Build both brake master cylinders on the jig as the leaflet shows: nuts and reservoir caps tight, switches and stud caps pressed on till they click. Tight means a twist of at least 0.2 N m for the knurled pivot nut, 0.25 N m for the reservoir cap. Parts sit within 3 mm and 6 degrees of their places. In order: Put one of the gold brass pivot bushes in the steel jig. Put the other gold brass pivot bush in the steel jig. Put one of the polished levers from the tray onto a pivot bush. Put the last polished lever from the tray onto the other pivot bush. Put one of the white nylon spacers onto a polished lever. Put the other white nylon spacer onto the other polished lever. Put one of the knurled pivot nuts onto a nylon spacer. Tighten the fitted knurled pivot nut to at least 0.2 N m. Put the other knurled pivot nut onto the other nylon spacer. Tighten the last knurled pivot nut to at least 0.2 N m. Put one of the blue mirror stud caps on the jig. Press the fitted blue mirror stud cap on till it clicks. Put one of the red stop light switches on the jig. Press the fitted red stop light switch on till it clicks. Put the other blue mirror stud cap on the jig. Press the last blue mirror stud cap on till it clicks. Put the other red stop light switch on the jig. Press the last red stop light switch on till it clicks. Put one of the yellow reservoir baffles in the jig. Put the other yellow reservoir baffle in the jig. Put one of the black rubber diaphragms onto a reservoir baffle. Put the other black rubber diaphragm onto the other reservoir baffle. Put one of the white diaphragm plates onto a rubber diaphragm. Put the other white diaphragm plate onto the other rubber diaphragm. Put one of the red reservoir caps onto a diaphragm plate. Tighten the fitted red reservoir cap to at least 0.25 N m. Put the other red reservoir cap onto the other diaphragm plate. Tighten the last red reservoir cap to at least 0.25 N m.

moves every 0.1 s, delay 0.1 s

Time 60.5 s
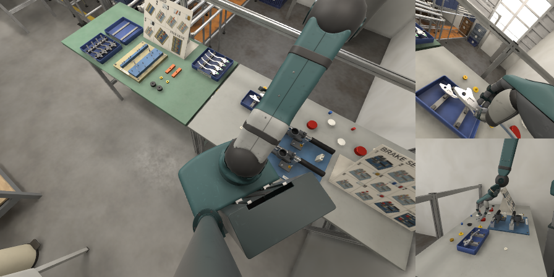C568 R590686382497600502561500579009t515534624i524557625m507558625e560550330 E475568

R508489490
R504496496
hold
hold
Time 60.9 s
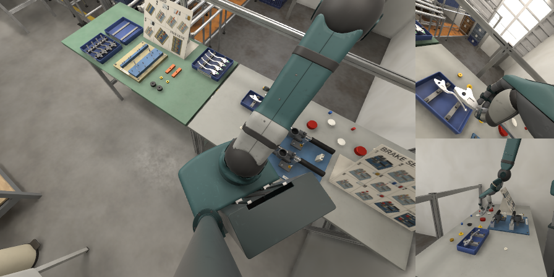C568 R593682378500600500560500580009t515534624i524557625m507558625e560547327 E475568

hold
B495500503
B486500508
R500500499500500500500 B476500514
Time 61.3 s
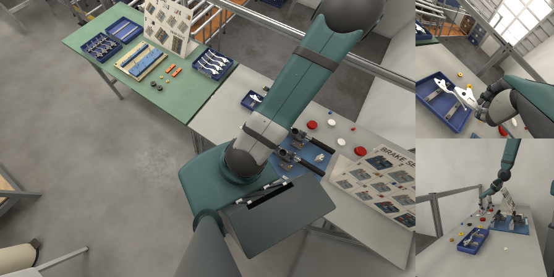C568 R594682377500600500560500580009t515534624i524557625m507558625e560548325 E475568

B466499520
B457499525
B449499528
B442498532
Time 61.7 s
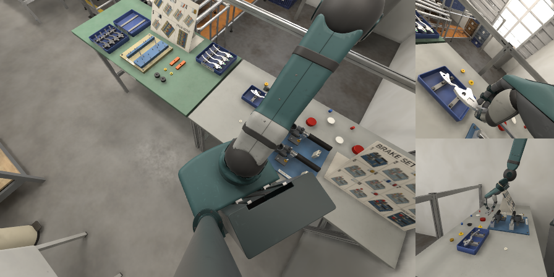C568 R593682378500600500560500580009t515534624i524557625m507558625e559548329 E475568

R500499499 B437498536
B433498537
B431498538
B430497540
